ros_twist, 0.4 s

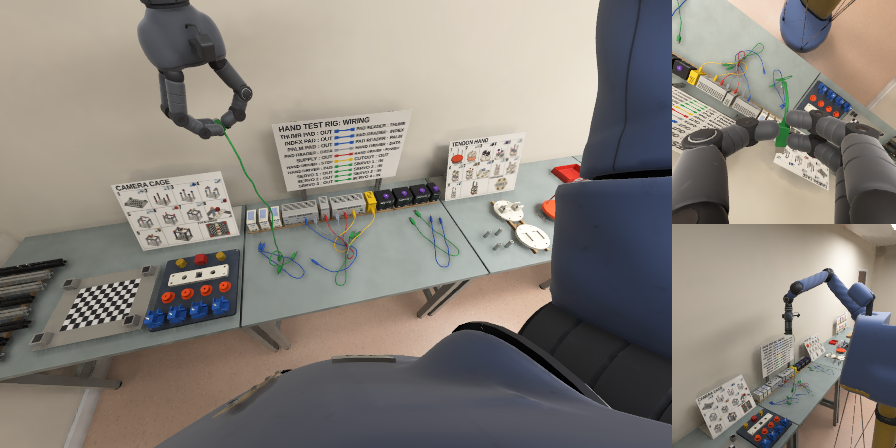R 584 116 643, 0 0 -100, -51 86 0, 7, tips 0 -17 158, 15 11 160, -15 14 160. Base. Head -12 52. Camera 129 -18 875, 60 -13 -79, -21 -98 0

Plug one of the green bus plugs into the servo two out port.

twist: {linear: {x: 0.004, y: -0.008, z: 0.091}, angular: {x: 0.01, y: 0.00, z: -0.35}}
gripper: {position: 0.000}
thumb: {thumb_x: 0.000, thumb_y: 0.000, thumb_z: 0.000}
index: {index_x: 0.000, index_y: 0.000, index_z: 0.000}
middle: {middle_x: 0.000, middle_y: 0.000, middle_z: 0.000}
cmd_vel: {linear: {x: 0.000, y: 0.000}, angular: {z: 0.000}}
head: {pan: 0.00, tilt: 0.00}
